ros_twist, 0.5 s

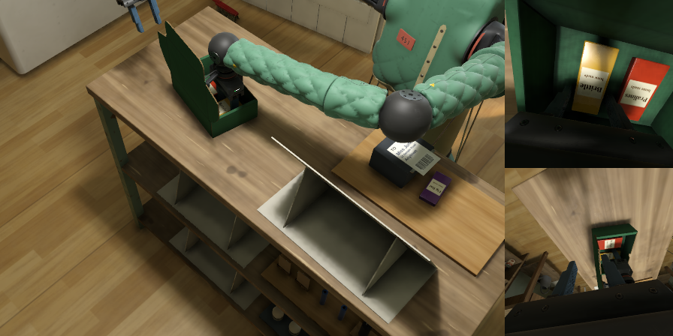R 768 -498 224, 3 34 -94, -100 9 0, 45. L 691 -276 20, 0 0 -100, -21 -98 0, 62. Camera 1406 545 1218, -41 -41 -81, -71 70 1

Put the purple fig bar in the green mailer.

right_twist: {linear: {x: -0.001, y: 0.000, z: 0.001}, angular: {x: 0.00, y: 0.00, z: 0.00}}
right_gripper: {position: 0.045}
left_twist: {linear: {x: -0.018, y: 0.056, z: 0.196}, angular: {x: 0.00, y: 0.00, z: 0.00}}
left_gripper: {position: 0.067}
